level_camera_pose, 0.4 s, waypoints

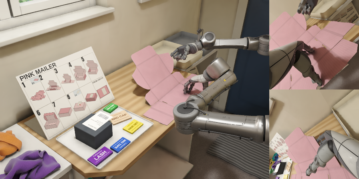R 238 651 1414, -60 26 -76, -65 39 65, 71, tips 9 -10 133, 17 106 136, 6 47 80, -11 43 71. L 337 771 1204, 2 100 -4, 67 -4 -74, 104, tips 9 10 133, 25 -112 135, 7 -116 134, -11 -114 132. Base. Camera 1591, 0 52 85, 100 0 0
R559663604440526424435539565071t500500500i500500500m500500500r500500500 L584693551502600496567496426104t500500500i500500500m500500500r500500500 B500500500

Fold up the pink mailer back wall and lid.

R566659599441526424430529565068i502494501 L585696551506600493567491426093m501512503
